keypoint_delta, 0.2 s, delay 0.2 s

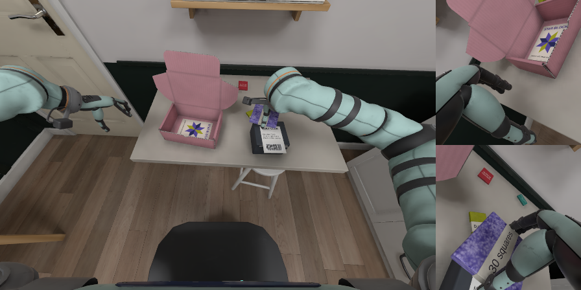R 168 382 350, 0 100 0, 36 0 93, 81, tips 13 -13 102, 18 89 104, 3 87 105. L -326 367 311, 0 100 -1, -58 -1 -82, 70, tips 13 3 104, 17 -78 107, 3 -82 105. Base. Head 0 47. Camera 1276, 0 86 51, 100 0 0

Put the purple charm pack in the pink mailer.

R444508476506500506494500493t501508502i500496502m500498500 L500500500502500503497500496t500500500i501496498m500500500 E501500
